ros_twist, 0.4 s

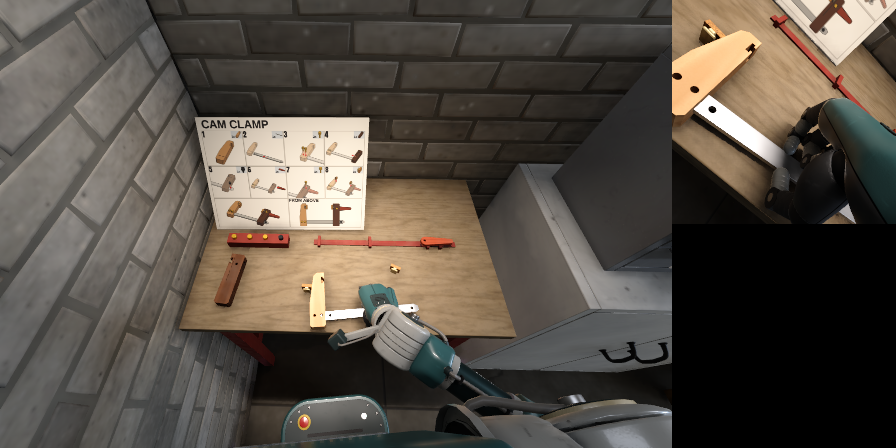R 325 -98 1, 0 1 -100, 100 7 0, 7, tips 18 32 106, 18 63 107, 6 44 65, -10 41 57, -21 38 54. Base. Head -5 55. Camera 123 -10 675, 57 -5 -82, -8 -100 0

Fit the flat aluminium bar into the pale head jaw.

twist: {linear: {x: -0.006, y: 0.006, z: 0.005}, angular: {x: 0.01, y: 0.00, z: -0.07}}
gripper: {position: 0.000}
thumb: {thumb_x: 0.000, thumb_y: 0.000, thumb_z: 0.000}
index: {index_x: 0.000, index_y: 0.000, index_z: 0.000}
middle: {middle_x: 0.000, middle_y: 0.000, middle_z: 0.000}
ring: {ring_x: 0.000, ring_y: 0.000, ring_z: 0.000}
little: {little_x: 0.000, little_y: 0.000, little_z: 0.000}
cmd_vel: {linear: {x: 0.000, y: 0.000}, angular: {z: 0.000}}
head: {pan: 0.00, tilt: 0.00}
